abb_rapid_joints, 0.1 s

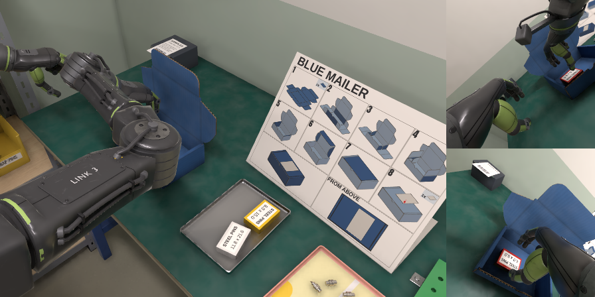R joints 76 -1 -86 77 36 -89 87, 544 87 902, 3 -1 -100, 99 -17 3, 57, tips 15 11 124, 24 83 125, 6 82 125, -10 40 66, -21 39 60. L joints 8 49 0 122 51 -60 6, 487 285 951, 35 -13 -93, -87 32 -37, 46, tips 15 -16 124, 24 -77 125, 6 -77 125, -10 -40 66, -21 -39 59. Torso joints 413. Base. Camera 84 -545 1506, 57 45 -69, 61 -79 0
T_ROB_R: MoveAbsJ [75.5,-1.1,-85.6,76.9,35.9,-88.8,86.9], vmax, fine, tool0;
T_ROB_R: g_MoveTo 56.9;
T_ROB_R: Set_thumb [14.7,10.7,124.4];
T_ROB_R: Set_index [23.6,82.8,125.3];
T_ROB_R: Set_middle [5.9,82.4,125.0];
T_ROB_R: Set_ring [-9.8,40.1,66.1];
T_ROB_R: Set_little [-21.0,39.3,59.8];
T_ROB_L: MoveAbsJ [8.0,48.8,0.4,122.1,51.0,-59.6,6.3], vmax, fine, tool0;
T_ROB_L: g_MoveTo 46.3;
T_ROB_L: Set_thumb [14.7,-15.9,124.0];
T_ROB_L: Set_index [23.6,-77.4,125.5];
T_ROB_L: Set_middle [6.2,-77.0,125.1];
T_ROB_L: Set_ring [-10.0,-40.2,66.0];
T_ROB_L: Set_little [-21.4,-39.0,59.1];
Set_torso [413.1];
Set_base [0.0,0.0,0.0];

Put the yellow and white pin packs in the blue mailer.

T_ROB_R: MoveAbsJ [75.7,3.5,-85.3,83.7,36.6,-88.4,84.8], vmax, fine, tool0;
T_ROB_R: Set_thumb [14.5,11.1,124.4];
T_ROB_R: Set_index [23.6,82.9,125.3];
T_ROB_R: Set_middle [5.8,82.3,125.0];
T_ROB_R: Set_ring [-9.8,40.0,65.9];
T_ROB_R: Set_little [-20.7,39.3,59.9];
T_ROB_L: MoveAbsJ [8.1,48.8,0.3,122.3,50.9,-59.7,6.5], vmax, fine, tool0;
T_ROB_L: g_MoveTo 46.0;
T_ROB_L: Set_thumb [15.4,-16.9,124.8];
T_ROB_L: Set_index [23.3,-77.5,124.8];
T_ROB_L: Set_middle [6.1,-77.0,125.1];
T_ROB_L: Set_ring [-10.0,-40.2,66.2];
T_ROB_L: Set_little [-21.2,-39.6,58.7];
Set_base [-0.2,-0.1,0.0];
